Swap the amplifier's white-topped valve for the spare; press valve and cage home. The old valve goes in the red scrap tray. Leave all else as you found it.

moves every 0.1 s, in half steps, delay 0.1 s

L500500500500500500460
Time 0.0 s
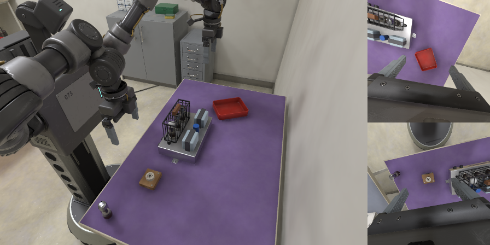C542 R451614370500600500533500594110e425545313 L524601467500600500534500594110e472535501

R500488498500508498500e488486503 L490502487500508500460e494494497
R500468498500522498460e469466508 L476506469500522500460e485486494
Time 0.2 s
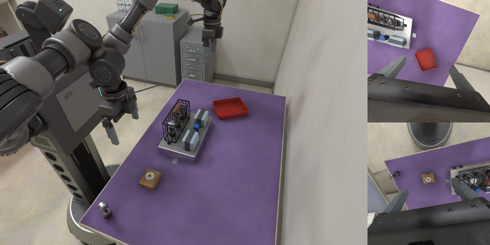C542 R451613370500600500535500594110e424544313 L524601466500600500535500594110e471534501

R494456487497538494460e447448509 L459508445500540500500e485484490
R489458473497550492461e428440505 L446512422500554500460e488486487
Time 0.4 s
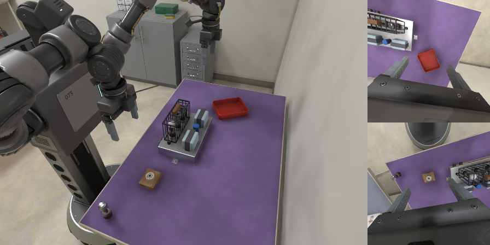C542 R451610369501600500542500591089e422542314 L522602463500600500542500591089e470534500

R482474454495558493500e417446494 L436514409498564500462e494490481
R476496439495564495500e416458489 L431516404498566500500e495492474
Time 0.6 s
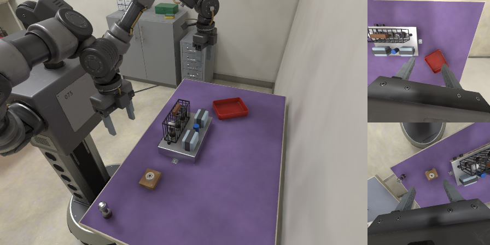C542 R449606365504600497562500578057e411533314 L514603453500600500564500577053e469531498

R470520425493566495500e432480472 L429516400500568500500e496492466
R466538420493564495500e454504457 L429514400500568500500e498490456
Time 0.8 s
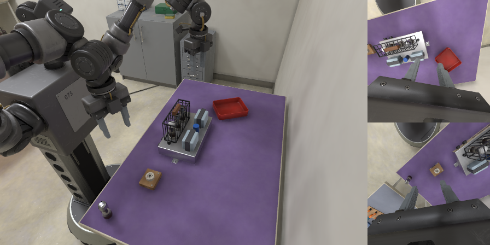C542 R447606360505600495575500566057e407531313 L509605445500600500577500564044e468531496

R465552412491564495500e462512454 L432518406498568500500e498492454
R468558407492564497500e464514458 L437524415498568502500
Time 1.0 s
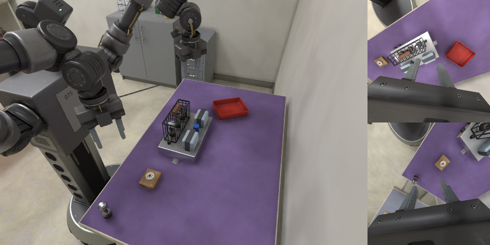C542 R443612349505599490590500543057e400532307 L500607433501600500592499539044e468530489

R466560410492564497500e475520459 L444538426498568502500
R465560418490564497500 L454552437498568500500
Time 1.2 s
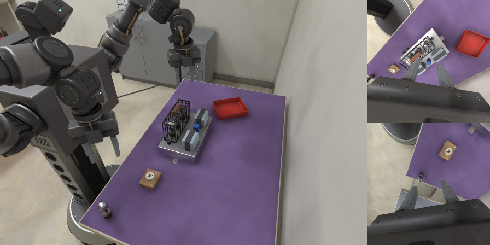C542 R440617342503599487596500526057e398533305 L496609427500600500598500522044e468529487

R467566428490564499500e504528465 L467566450498568500500
R472574441490564501500e514520484 L477576465500566500500
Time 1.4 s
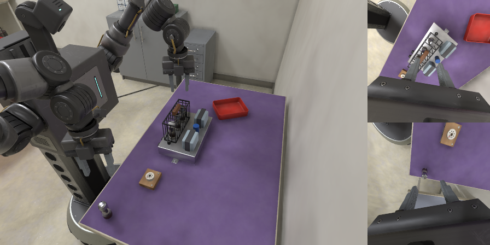C542 R437623334501599484600500504057e397535300 L491614421500600500600500498044e469530483

R479580460490562501500e532520496 L486574482500552500500
R483582476490558503500e550530498 L493564495498536500500
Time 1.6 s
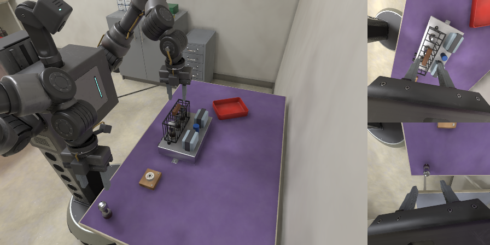C542 R434633327495598480597500477057e400539298 L489624418500600501596500473044e473534478

R488572487492548503500e554534495 L496552502498522500500
R495556493496536501500e546532496 L498544502
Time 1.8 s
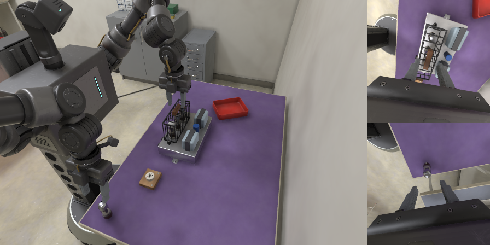C542 R433639326491597479593500463057e403541298 L489628418500600500594500466044e475535477

R498536496498522500500e528522498 L498530498
R500516498
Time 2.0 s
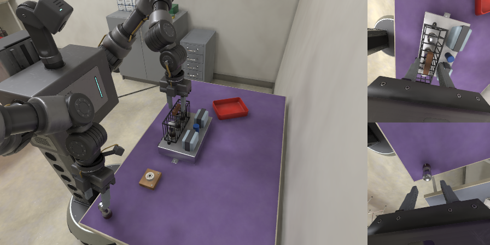C542 R432644325489597479588500453057e408544297 L489633418500600500593500464044e477537477

hold
hold
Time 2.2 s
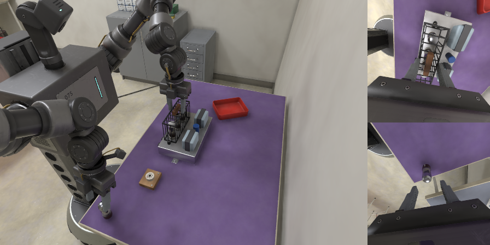C542 R432646325488597479587500451057e409545297 L488634418500600500593500464044e478538476

L500500502
R500500500
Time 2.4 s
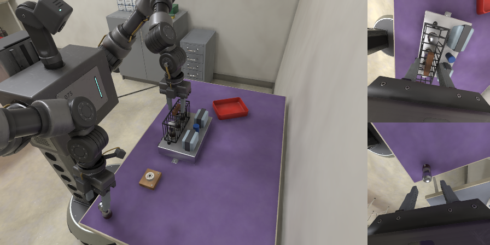C542 R432645325488597479587500451057e409545297 L488633418500600500593500464044e478538476

L500502500
L498504500500500500460
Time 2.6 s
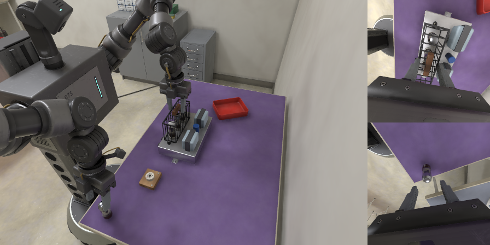C542 R432645325488597479587500451057e409545297 L488634418500600500593500464044e478538476

L498502502500500500460
L500500502500500500460
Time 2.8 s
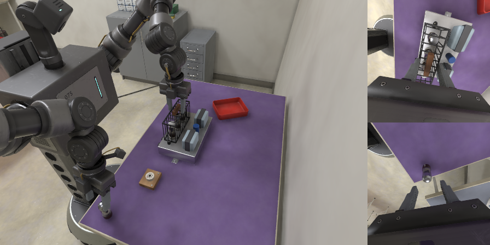C542 R432645325488597479587500451057e409545297 L488634418500600500593500464044e478538476

hold
L500500500500500500472
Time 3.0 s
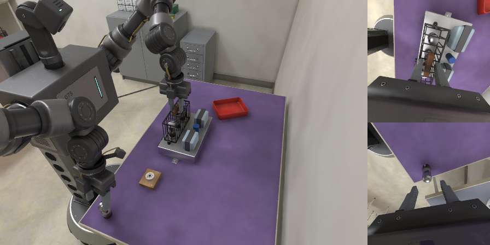C542 R432645325488597479587500451057e409545297 L488634418500600500593500464015e478538476

hold
L500498500
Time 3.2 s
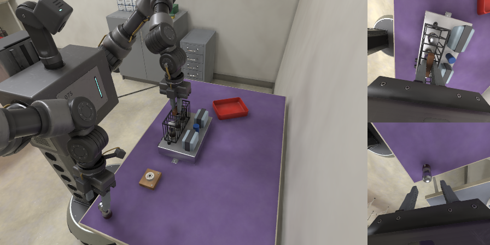C542 R432645325488597479587500451057e409545297 L488634418500600500593500464013e478538476

L500486498
L500468498
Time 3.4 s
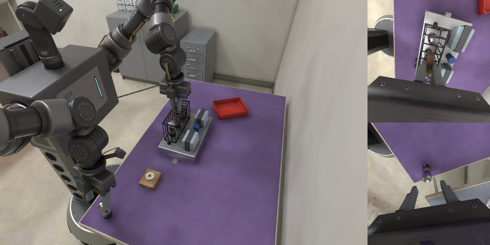C542 R432645325488597479587500451057e409545297 L488633418500600500593500464013e478538476

L498450498
L498436498
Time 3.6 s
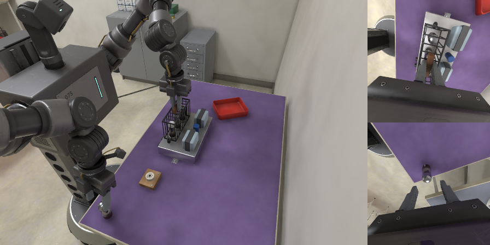C542 R432645325488597479587500451057e409545297 L488629418500600500593500464013e476536477

L500414498
L506398499e446454507
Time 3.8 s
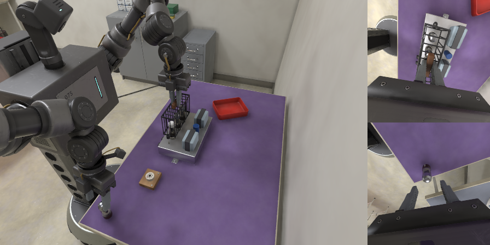C542 R432645325488597479587500451057e409545297 L488621418500600500593500464013e472533479

L518398498e445456497
L532418498e462472485
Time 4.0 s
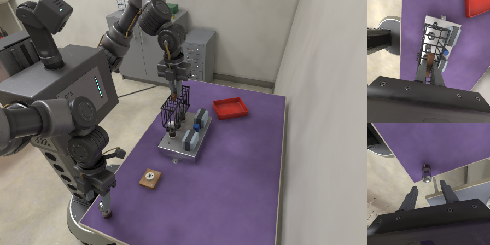C542 R432645325488597479587500451057e409545297 L490610418500600500593500464013e466528479

L556452493e494498472
L577484488e517516460
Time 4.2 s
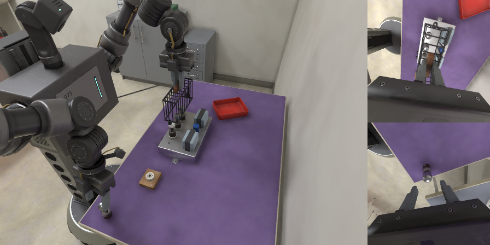C542 R432645325488597479587500451057e409545297 L494604417500600500593500464013e465527476

L595520484e536532449
L603542483e549548445
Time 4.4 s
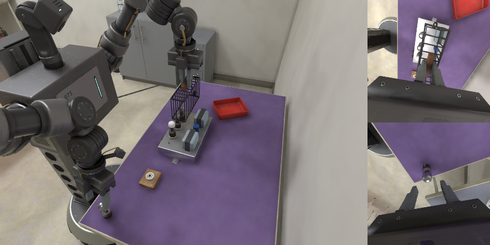C542 R432645325488597479587500451057e409545297 L501604416500600500593500464013e466528474

L604552481
L602556479
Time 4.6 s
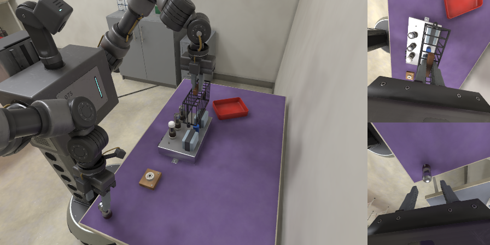C542 R432645325488597479587500451057e409545297 L511609414499600500593501464013e471532469

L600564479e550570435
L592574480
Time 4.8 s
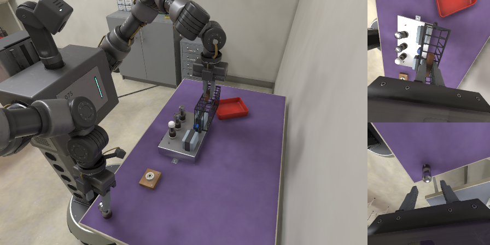C542 R432645325488597479587500451057e409545297 L524616412500600500593500464013e478542459

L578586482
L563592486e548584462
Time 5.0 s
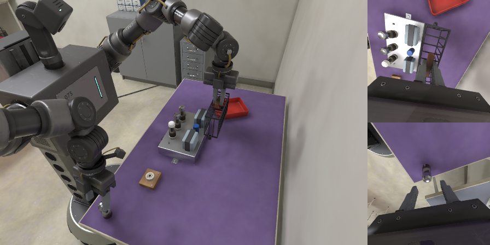C542 R432645325488597479587500451057e409545297 L532624410499600500593500464013e482550453

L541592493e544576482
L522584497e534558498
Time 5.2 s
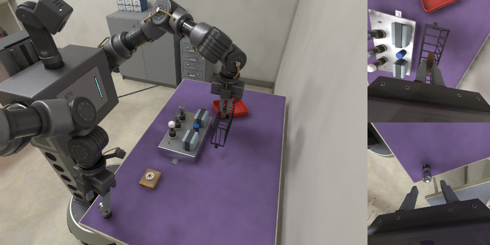C542 R432645325488597479587500451057e409545297 L537633409500600500593500464000e487558451

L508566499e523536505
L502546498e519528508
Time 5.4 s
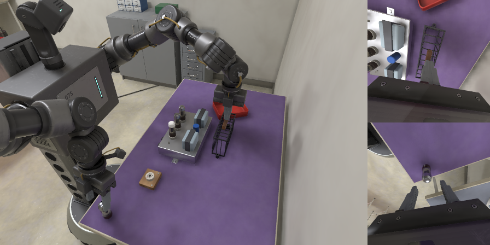C542 R432646325488597479587500451057e409546297 L538641409500600500593500464000e490562451

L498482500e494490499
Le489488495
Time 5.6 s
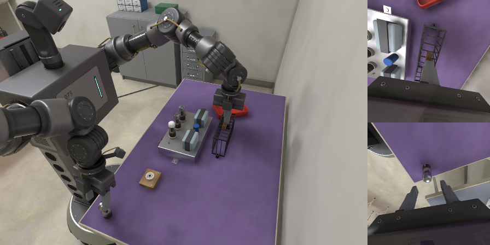C542 R432645325488597479587500451057e409545297 L538641409500600500593500464000e490563451

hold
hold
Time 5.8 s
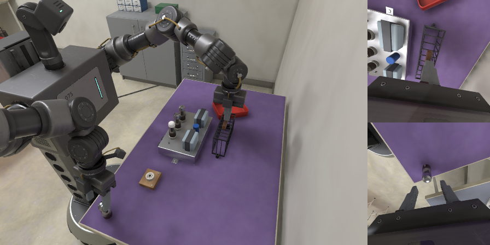C542 R432646325488597479587500451057e409546297 L538639409500600500593500464000e489561451

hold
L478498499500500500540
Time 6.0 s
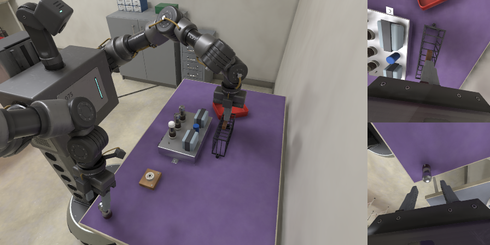C542 R432645325488597479587500451057e409546297 L538639409500600500593500464000e489561451

L451496496500500500540
L421492496500500500540
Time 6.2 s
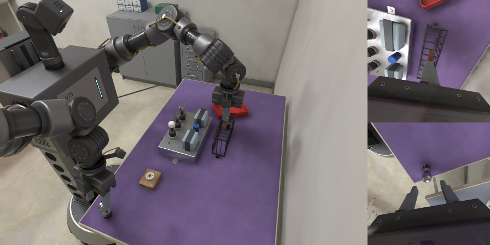C542 R432646325488597479587500451057e409546297 L534639408500600500593500464000e489559454

L399490495500500500540
L386488494500500500532
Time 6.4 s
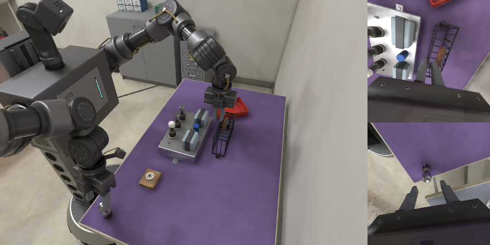C542 R432645325488597479587500451057e409546297 L524638408500600500593500464028e489556460

L384486495e493468541
L382488495500500502500e490470532
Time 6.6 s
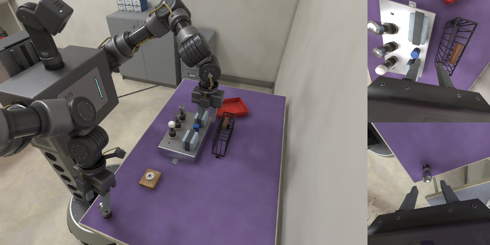C542 R432645325488597479587500451057e409546297 L515637407501600500593499464045e488555462

L382490495
L389492496
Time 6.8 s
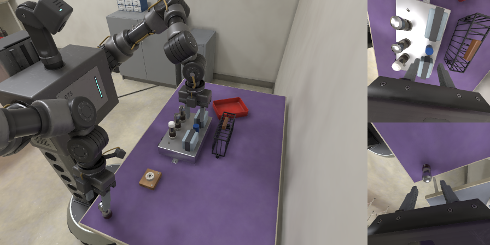C542 R432645325488597479587500451057e409546297 L501635407501600500593499464045e487551466

L401492496
L425498497
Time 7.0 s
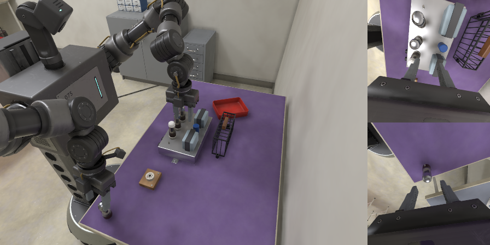C542 R432645325488597479587500451057e409545297 L490634406501600500593499464045e486549467

L451506498
L473526497
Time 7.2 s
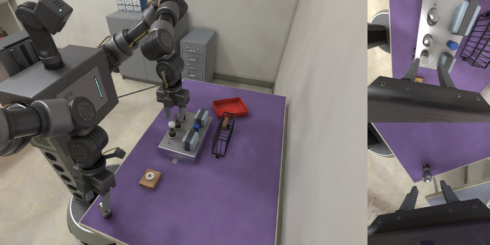C542 R432645325488597479587500451057e409545297 L485635406501600500593499464045e486549467

L485546496
L494556499e516528486
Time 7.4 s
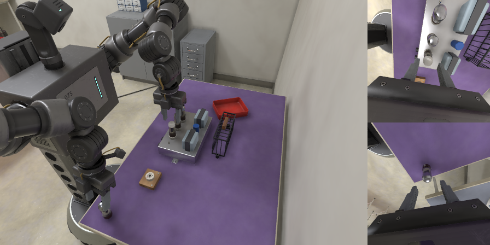C542 R432645325488597479587500451057e409545297 L483639406500600500593500464045e488552465

L498554500
L500546500
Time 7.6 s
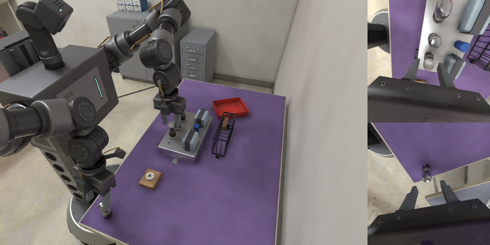C542 R432645325488597479587500451057e409545297 L483645406500600500593500464045e489554464

L500538500
L500522500
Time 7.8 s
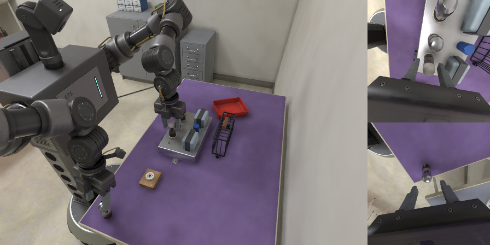C542 R432645325488597479587500451057e409545297 L483649405500600500593500464045e491557463

hold
L498502500
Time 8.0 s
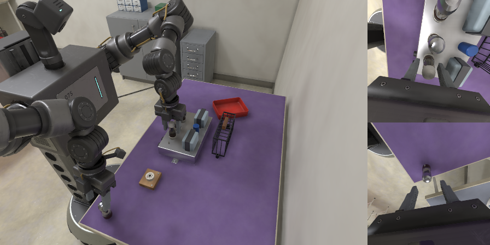C542 R432645325488597479587500451057e409545297 L483650405500600500593500464045e491558463

hold
hold
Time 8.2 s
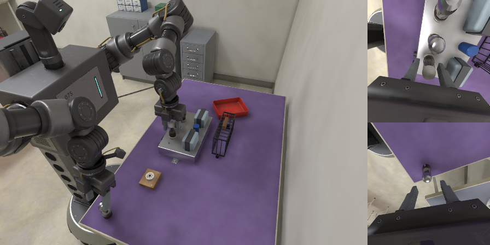C542 R432645325488597479587500451057e409545297 L483650405500600500593500464045e491558463

L500500500500500500460
L500498500500500500460
L500498500500500500460
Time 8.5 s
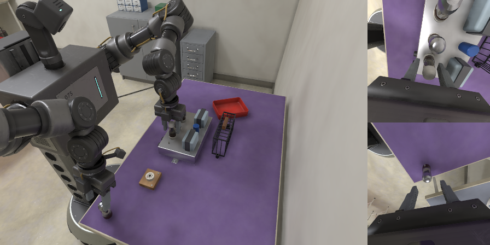C542 R432645325488597479587500451057e409545297 L483650405500600500593500464045e491558463

L500500500500500500464
hold
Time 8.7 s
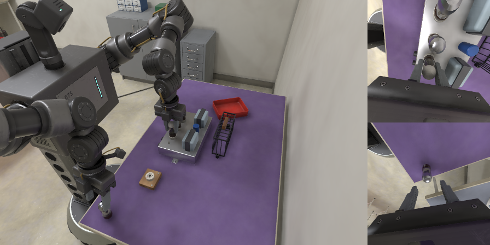C542 R432645325488597479587500451057e409545297 L483650405500600500593500464027e491558463

hold
L500494500
L500484500
L500470500
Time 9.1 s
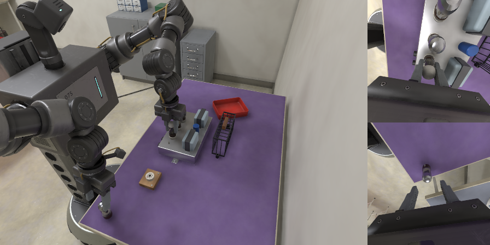C542 R432646325488597479587500451057e409546297 L483650405500600500593500464026e491558463

L500454500
L500436500
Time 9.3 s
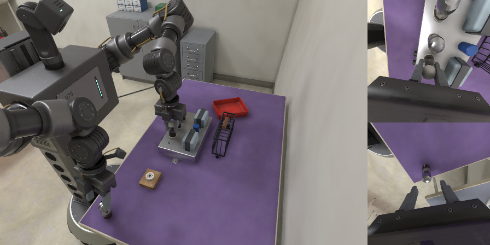C542 R433646325488597479587500451057e409545297 L483649405499600500593501464026e491557463

L502426500
L509418505e466448518
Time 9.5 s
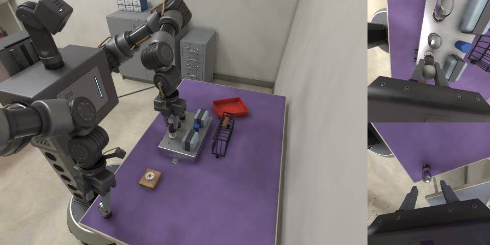C542 R432645325488597479587500451057e409545297 L483640405500600500593500464026e487551465

L518412512
L534422528
